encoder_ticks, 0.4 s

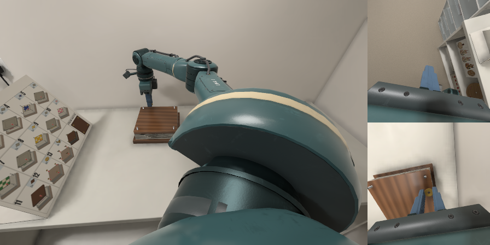R joints 76 61 -74 46 83 -88 -45, 493 -593 96, 0 0 -100, 49 -87 0, 20. L joints 95 67 -88 128 -103 84 62, 428 251 202, 37 -1 -93, -1 -100 0, 0. Torso joints 361. Base. Head -64 40. Camera 66 -77 518, 33 -69 -64, -90 -43 0
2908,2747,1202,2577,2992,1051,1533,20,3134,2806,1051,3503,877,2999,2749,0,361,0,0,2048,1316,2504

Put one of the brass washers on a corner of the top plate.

2910,2725,1203,2555,2986,1054,1534,14,3134,2806,1051,3503,877,2999,2749,0,361,0,0,2048,1317,2504
